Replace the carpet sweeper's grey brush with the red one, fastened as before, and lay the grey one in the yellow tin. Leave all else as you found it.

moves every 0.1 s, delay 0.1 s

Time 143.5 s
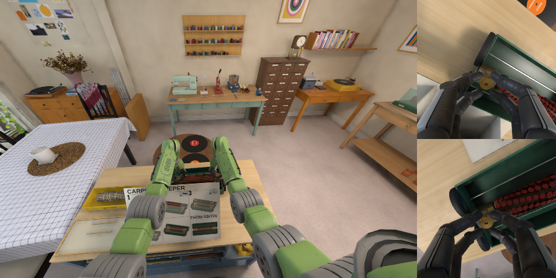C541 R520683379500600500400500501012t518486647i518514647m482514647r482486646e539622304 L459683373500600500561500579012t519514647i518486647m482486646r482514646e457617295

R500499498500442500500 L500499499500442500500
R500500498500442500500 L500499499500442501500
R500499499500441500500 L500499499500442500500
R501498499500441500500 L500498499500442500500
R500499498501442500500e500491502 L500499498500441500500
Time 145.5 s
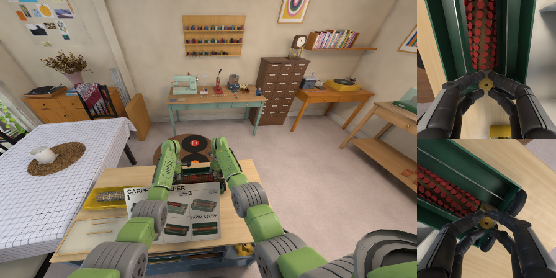C541 R519684379500600500564500577003t518491647i518510647m482510646r482490646e539611304 L458684373501600501522500402001t519508647i518491647m482491647r482509647e457625295

Rt500505500i500499500m500495500 L500499498m500505500r500495500
Rm500496500r500505500 Lt499498499i500504499m500503499r500497499
R501499498t500504498i500493497m500495498r500505498 Lt499493497i500512496m500509496r500491496
Rt500507496i500486494m500490495r500510495 L500499499t500492496i500514495m500511494r500489494
Rt500508495i500486494m500489494r500510494 Lt500491496i500513494m500511494r500489494
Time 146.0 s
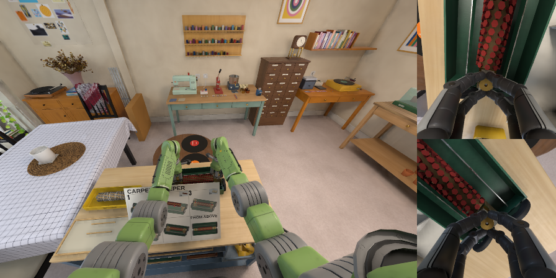C541 R519684379500600500562500578000t519495647i518508647m482507647r482494647e539611304 L459684373501600500524500403000t519505647i518493646m482494646r482506646e457625295

Rt500510495i500484493m500486493r500513494 L500497498t500490495i500515493m500513493r500487493
Rt500512494i500482491m500484492r500515492 Lt500489494i500517492m500515492r500485492
Ri500481491m500483492r500516492 Lm500515493r500485493
Rt500513494m500483491r500517492 Lt500488494i500519491m500517492r500483492
Ri500480490m500482491r500518491 Lt499486493i500521489m500519490r500481490
R500499498500510500500t499516492i500477487m500479488r500521488 L499498498500510500500t499485492i500523488m500521488r500479488
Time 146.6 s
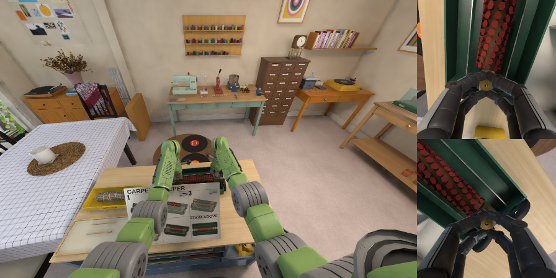C541 R519684379500600500563500578000t519496646i518507647m482505646r482495646e539611304 L459684373501600500524500403000t519504646i518494646m482494646r482505646e457625295

R500499498500532500500i500476487m500478488 L499498498500531500500
R500499498500550500500 L499498499501549500500
R500500498500557500500t500514493i500479489m500480490r500519490 L499498498501558500500
R500500498500558500500t500516492i500477488m500478488r500521489 L500499498500559500500m500519490
R500500498500559500500 L500499498500559501500
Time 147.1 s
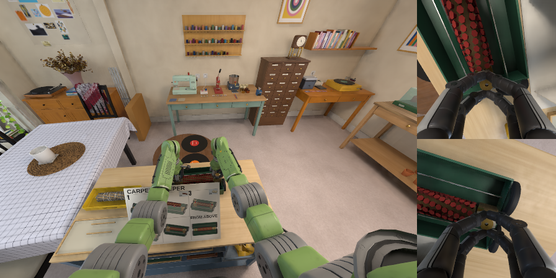C541 R519684380500600500598500521000t519496646i518506646m482505646r482495645e539614304 L458684373501600500457501410000t519502645i518496646m482497645r482504645e457625295

R500500498500559500500 L500499499500558500500
R500499498500558500500i500477487 L500499499500558500500
R500499498500558500500 L500499499500559500500m500519489
R500499499500558499500r500521488 L499499498500559501500
R500499499500559499500 L499499499500558500500
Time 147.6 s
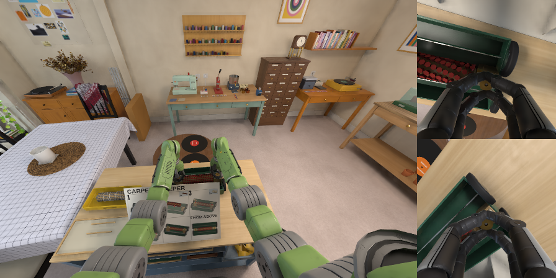C541 R520684380500600500568500427000t519497646i518504646m482505646r482495646e539617304 L459684373500600500400500491000t519502645i518495646m482497645r482504645e457623295

R500499498500559500500 L500499499500558500500i500522487
R500498498500558500500t499515491 L500499498500559500500
R500498499500558500500 L500499498500559500500e500491502
R500499499500559500500 L500500498500558500500
R500499499500559500500 L500500498500558500500
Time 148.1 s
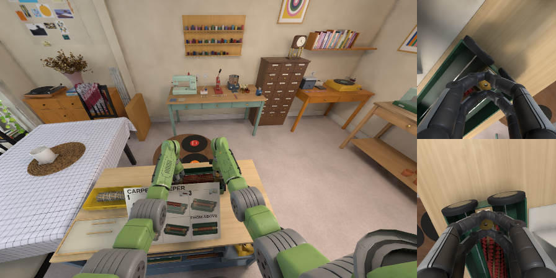C541 R520684379500600500472500404000t519495647i518504646m482504645r482497645e539620304 L459684373500600499441501581000t518501645i518494647m482498644r482504645e457620295

R500499498500558500500i500478488 L499500497500559501500
R500499499500558500500 L499499498500559501500m500517491
R500499499500559500500r500519490 L499499498500558500500
R500499498500559500500 L499499498500558500500
R500499498500558500500 L499500498500559500500
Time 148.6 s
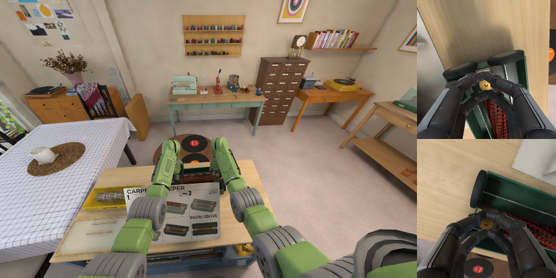C541 R520684379500600500401500486000t519495647i518505646m482505646r482498645e539622304 L459684373499600500548501588000t518501644i518494646m482499643r482506646e457618295

R500499498500558500500 L499500498500559500500
R500499498500559500500 L499500498500558500500
R500498498500559500500 L499500499500558500500
R500498498500558500500 L499500499500558500500
R500498498500558500500 L499500499500559500500r500476487
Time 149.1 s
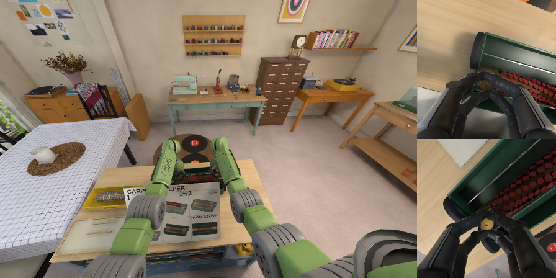C541 R519684379500600500429500570000t519495647i518505646m482506647r482498644e539623304 L459684373499600500599501514000t518501644i518493647m482500643r482508647e457615296

R500498498500559500500t499516492i500480489m500479488r500516491 L499499499500559500500t500490495i500522488m500513493r500478488
R500496499500559500500t499507495i500490494m500488493r500506496 L500498499500559500500t500499498i500513493m500503498r500487493
R500496499500548500500t500496499i500504499m500501498r500493501 L500497499500548499500t500509501i500500498m500491502r500499498
R500497499500526500500t500491500i500512502m500507500r500486503 L500498498500526499500t500512502i500494499m500487503r500505499
R500499497500509500500 L500498498500508500500t500510502
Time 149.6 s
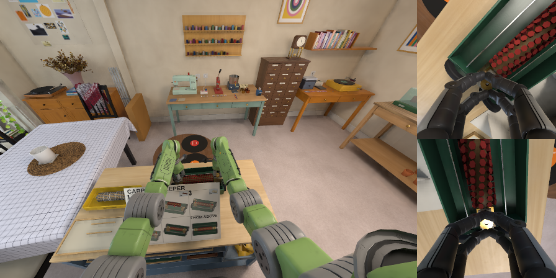C541 R519683379500600500514500599000t519492646i518505644m482508646r482495644e539624304 L458683373500600500571500429000t519506645i518492646m482495644r482509646e457612296

Lr500505501
hold
Rm500501500 L500499499500500500500
R501499499500497500500 L500499499500498500500t500501501
R501498499500479500500 L500498499500479500500t500502501
